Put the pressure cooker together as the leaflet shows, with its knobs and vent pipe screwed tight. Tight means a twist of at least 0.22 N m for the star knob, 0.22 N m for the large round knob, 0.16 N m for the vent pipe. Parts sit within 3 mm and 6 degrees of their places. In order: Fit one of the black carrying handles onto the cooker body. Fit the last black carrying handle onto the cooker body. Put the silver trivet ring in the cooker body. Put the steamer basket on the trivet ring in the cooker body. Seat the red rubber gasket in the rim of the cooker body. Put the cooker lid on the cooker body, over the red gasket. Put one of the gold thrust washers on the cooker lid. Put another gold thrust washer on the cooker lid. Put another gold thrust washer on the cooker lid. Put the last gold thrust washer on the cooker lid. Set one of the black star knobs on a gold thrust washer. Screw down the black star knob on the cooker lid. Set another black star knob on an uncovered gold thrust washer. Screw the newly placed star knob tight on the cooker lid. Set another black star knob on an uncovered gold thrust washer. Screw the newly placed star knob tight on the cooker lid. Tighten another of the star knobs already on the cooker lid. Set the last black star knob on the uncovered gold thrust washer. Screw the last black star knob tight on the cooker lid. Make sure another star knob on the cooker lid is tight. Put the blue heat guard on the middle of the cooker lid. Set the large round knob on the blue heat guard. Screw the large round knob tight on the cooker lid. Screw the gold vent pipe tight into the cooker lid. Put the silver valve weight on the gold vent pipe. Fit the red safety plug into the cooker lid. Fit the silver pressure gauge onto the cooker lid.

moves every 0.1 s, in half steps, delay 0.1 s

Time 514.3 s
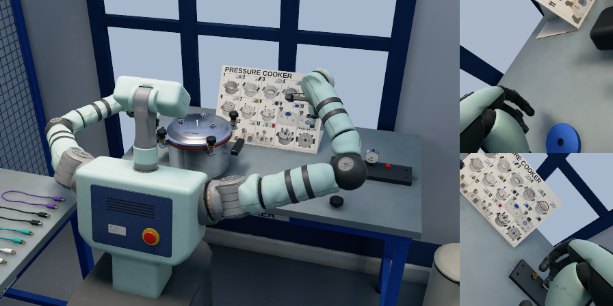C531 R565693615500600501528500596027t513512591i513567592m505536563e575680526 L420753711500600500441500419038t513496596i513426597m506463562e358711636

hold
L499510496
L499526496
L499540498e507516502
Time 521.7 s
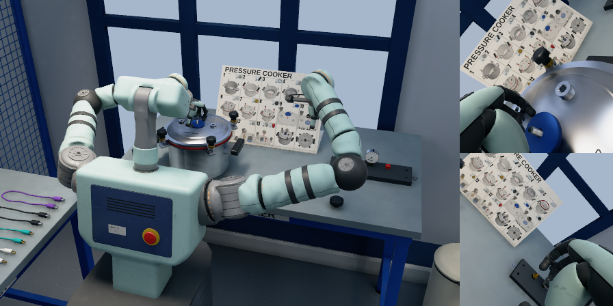C531 R566695615499600500529500596032t513509592i513570593m505536563e574680526 L471722669500600500442500418039t514495594i513425599m506462553e384688642

R528570483499508498500 L451454496500494500500i500502497m500500505
R534580481499508498500 L424458496500492500500t499500501i500502497m500500505
R535586483500508500500 L403464498498490501500m500500505
R535588483500508500500 L398466500498490501500m500501504
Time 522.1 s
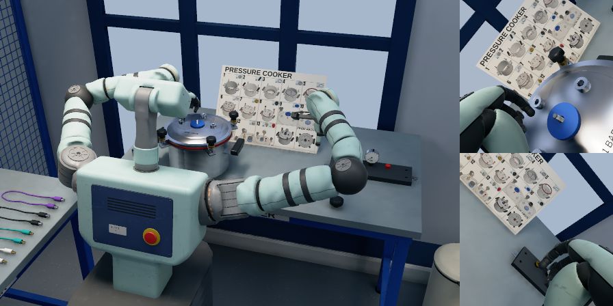C531 R572710612500600500533500594036t513506594i513573595m505536563e572677517 L462713669500600501445500416038t513496596i513427597m506462557e375683640

R537590483500508500500 L398462502498490501500m500501504
R535590483500508500500 L400458501498488501500
R535590483502510499500 L401458499500488500500
R533586484501508498500 L399464497501488502500
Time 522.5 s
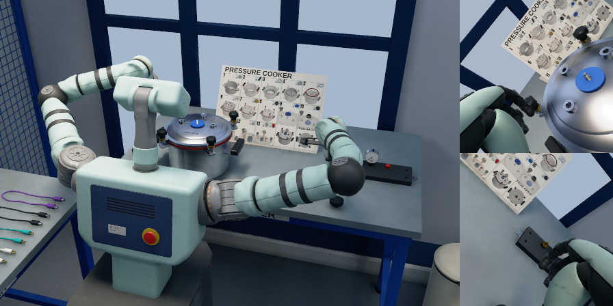C531 R580731609500600500539500592036t513506594i513573595m505536563e570675514 L440705669501600500452500412037t513495595i513427596m506464562e358679632

R529578485499506498500 L395472498499490502500
R522558489500506500500 L394480501498490501500
R515536493 L393486499498488501500
R506516494499502498500 L393486499498488501500
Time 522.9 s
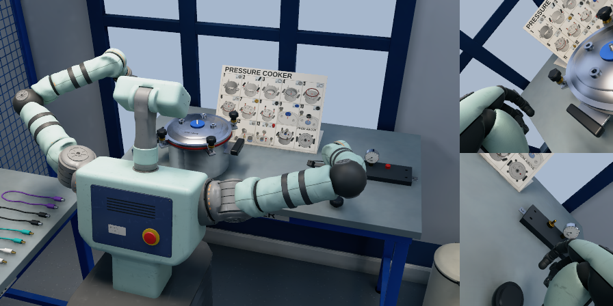C531 R587748606500600500544500590036t513506594i513573595m505536563e572678516 L418699669501600500460500409037t513495595i513427596m506464562e342678620

L395484498499490502500
R498496499 L397480498501490502500
L406476499500490500500
L429482499498492501500
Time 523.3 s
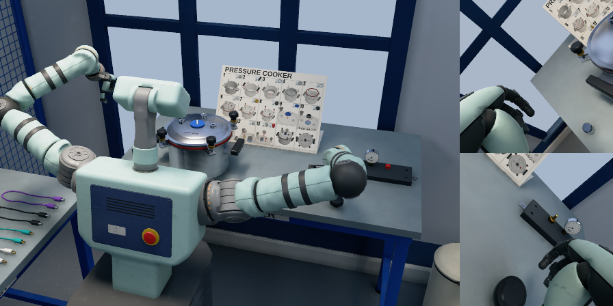C531 R588750606500600500545500590036t513506594i513573595m505536563e572679516 L395696669501600500467500406037t513495595i513427596m506464562e330678606

L456488499499494502500
L481492499
L496494499
hold
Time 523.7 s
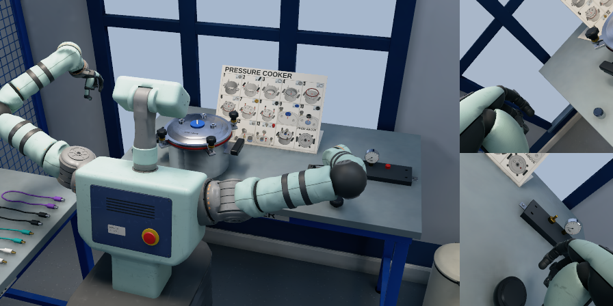C531 R588750606500600500545500590036t513506594i513573595m505536563e572679516 L384693669500600499471499404037t513495595i513427596m506464562e327678600

hold
R499512498 L499498496
R501528498501500502500
R501540498
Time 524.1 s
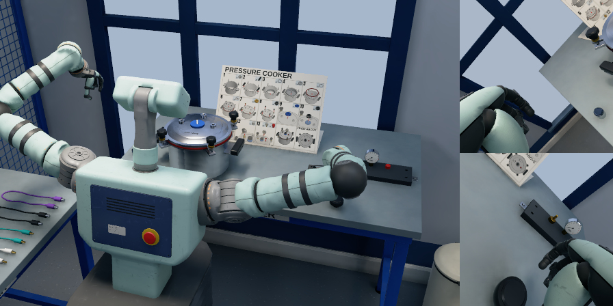C531 R588752606500600500544500590036t513506594i513573595m505536563e572679517 L384693669500600499471499404037t513495595i513427596m506464562e327678600

R499544496
R499534496502500499500
R499520498t500502498i500497497
R499510498t500505496i500495496
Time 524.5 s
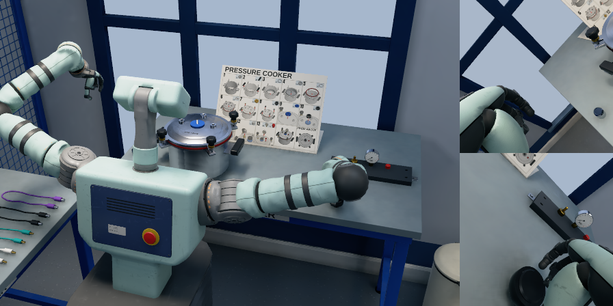C531 R588761606499600500544500590036t513506594i513573595m505536563e574683519 L384693669500600499471499404037t513495595i513427596m506464562e327678600

Ri500495497
R499500498t500505498i500496499
Rt500504499i500497499
Ri500497500
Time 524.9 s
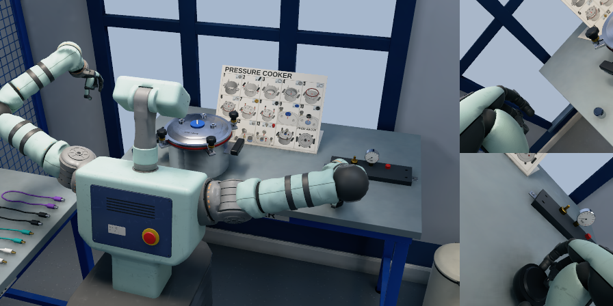C531 R588763606500600500544500590028t513511591i513568592m505536563e574684519 L384693669500600499471499404037t513495595i513427596m506464562e327678600

Ri500497499m500500499
Rt500506499i501494498m500500498
Rt500508499i501491498m500500497
R498494499i501492498m500500497
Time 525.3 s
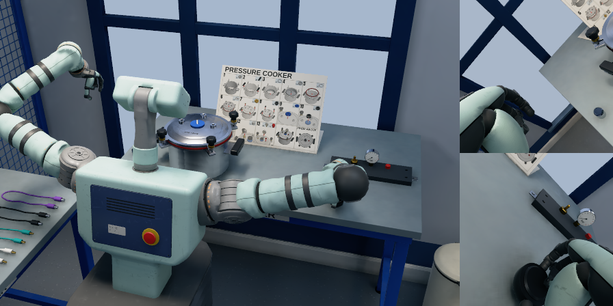C531 R588763606500600500544500590026t513512590i513566591m505536562e574684519 L384693669500600499471499404037t513495595i513427596m506464562e327678600

R498480499t501508499i501492498m500500497
R498464499i501492498m500500497
R483454507
R465450517500498500500m500500497
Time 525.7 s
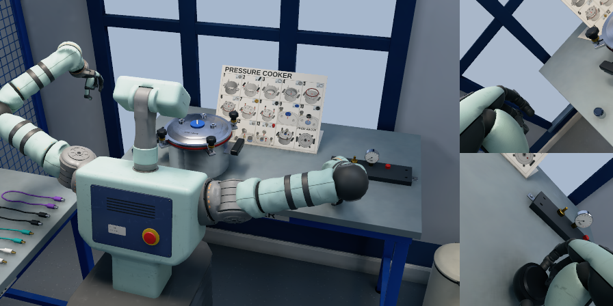C531 R588759606500600500545500590025t513513591i513566591m505536558e574682518 L384693669500600499471499404037t513495595i513427596m506464562e327678600

R440456531500494500500
R419460543500492500500
R410460548500494500500m500500498
R408458549500494500500
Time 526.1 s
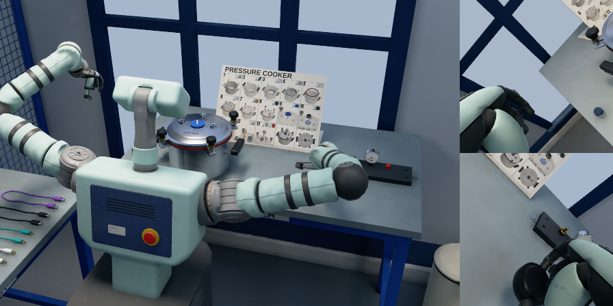C531 R576750613500600500541500591025t513513591i513566591m505536555e575683521 L384693669500600499471499404037t513495595i513427596m506464562e327678600

R411454546500492500500
R413448545500492500500m500501499e510528568
R415444544500492500500
R415442544500490500500
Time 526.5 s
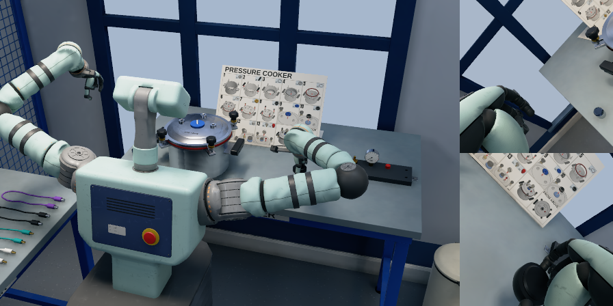C531 R556740623500600500537500593026t513513591i513566591m506537553e578690533 L384693669500600499471499404037t513495595i513427596m506464562e327678600

R417442542501492502500
R417442542500492500500
R417444544500492500500
R413446545500492500500
